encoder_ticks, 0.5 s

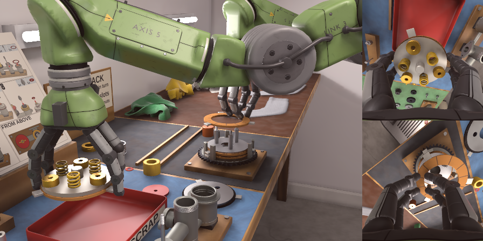R joints -22 -43 70 87 119 149 89, 350 -93 129, 1 0 -100, 62 78 0, 7, tips 19 -11 146, 18 11 147, -18 13 147, -18 -14 147. L joints 19 11 42 56 55 -141 41, 545 356 131, 0 0 -100, -100 -9 0, 102, tips 19 55 149, 18 -63 148, -18 -63 147, -18 68 148. Torso joints 785. Base. Camera 247 833 391, 25 -92 -29, -96 -26 -1
1803,1555,2840,3037,3402,3738,3063,7,19,-11,146,18,11,147,-18,13,147,-18,-14,147,2263,2178,2529,2682,2672,444,2518,102,19,55,149,18,-63,148,-18,-63,147,-18,68,148,785,0,0,2048

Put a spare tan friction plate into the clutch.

1797,1558,2811,3055,3422,3720,3091,0,19,1,140,18,-11,136,-18,-9,136,-18,7,137,2263,2176,2535,2682,2675,440,2521,87,18,38,149,20,-32,150,-16,-33,149,-16,30,152,784,0,0,2048
